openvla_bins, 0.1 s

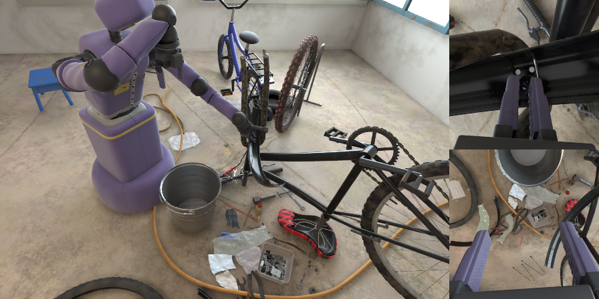R -165 -219 782, -3 73 68, 61 -52 59, 68. L 140 -59 1239, 44 42 79, -43 87 -23, 10. Camera 1158, 3 -73 -68

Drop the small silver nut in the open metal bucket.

128 128 128 128 128 128 255 128 128 126 128 128 128 26
